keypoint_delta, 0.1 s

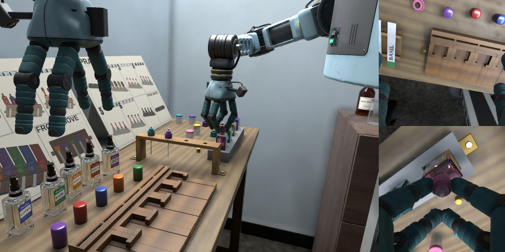R 91 213 774, 0 100 0, -80 0 -60, 13, tips 19 -14 130, 19 15 130, -19 5 130, -19 -5 130. L -146 82 350, 0 100 0, 13 0 99, 112, tips 19 66 131, 19 -66 131, -19 -66 131, -19 66 131. Base. Camera 301, 1 27 96, 100 -4 0

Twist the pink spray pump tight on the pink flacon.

R503499502492501488508501511t500511496i500483492m500483491r500516491 L500500500 B500500500
